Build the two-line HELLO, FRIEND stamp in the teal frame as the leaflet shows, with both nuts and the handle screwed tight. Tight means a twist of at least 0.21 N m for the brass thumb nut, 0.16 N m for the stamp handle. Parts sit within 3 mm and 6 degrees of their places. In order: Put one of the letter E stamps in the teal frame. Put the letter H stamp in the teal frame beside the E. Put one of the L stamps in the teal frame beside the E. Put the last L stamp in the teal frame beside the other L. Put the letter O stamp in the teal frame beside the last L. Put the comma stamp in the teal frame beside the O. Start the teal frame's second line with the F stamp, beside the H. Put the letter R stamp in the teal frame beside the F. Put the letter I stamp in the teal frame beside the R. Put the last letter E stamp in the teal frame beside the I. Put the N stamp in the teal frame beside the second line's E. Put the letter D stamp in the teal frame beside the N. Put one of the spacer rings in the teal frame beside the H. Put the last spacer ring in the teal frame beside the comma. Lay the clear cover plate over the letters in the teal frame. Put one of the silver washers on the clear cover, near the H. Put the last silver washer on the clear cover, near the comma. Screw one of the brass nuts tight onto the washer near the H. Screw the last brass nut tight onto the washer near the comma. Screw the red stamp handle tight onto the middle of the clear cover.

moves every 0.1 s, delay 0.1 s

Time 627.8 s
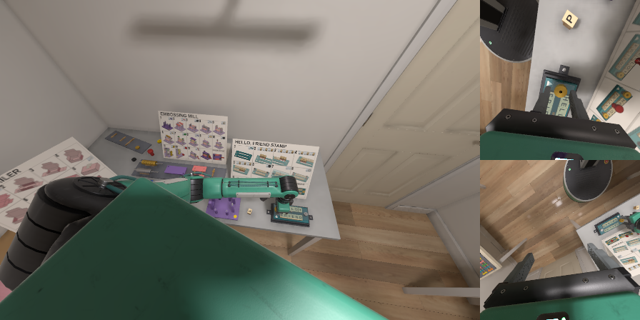C552 R634587256500600499413500549110e652569173 L548691322499600500507500600038e455637322 E529552

L480464504500501500500
L467467506500501500504
L459472508500502500500
L457475508500502500500
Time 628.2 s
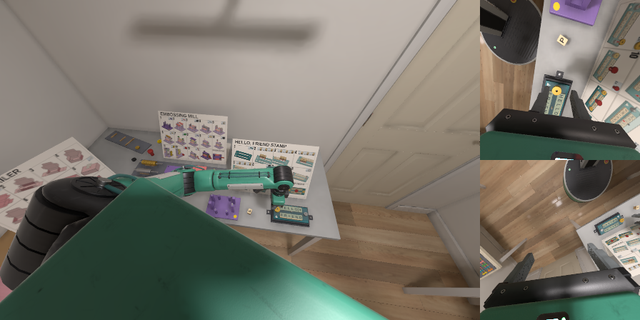C552 R634587256500600499413500549110e652569173 L538676324500600500508500600042e447633327 E529552

L455479508500502500500
L455481507
L454483508500501501500
L453484510500501501500
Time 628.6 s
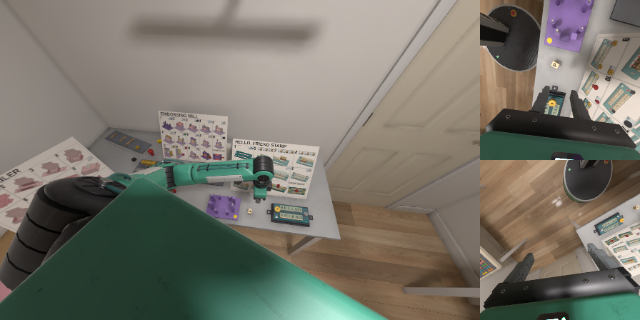C552 R634587256500600499413500549110e653569173 L520667328500600500511500599042e430628330 E529552

L452486512
L452489512499501500500
L452493512
L451495513500501500500
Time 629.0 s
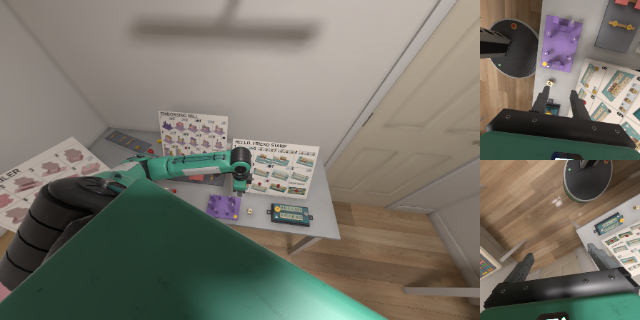C552 R634587256500600499413500549110e653569173 L500662333500600500512500599042e410620330 E529552

L451497512
L451497512
L451496512
L450495511
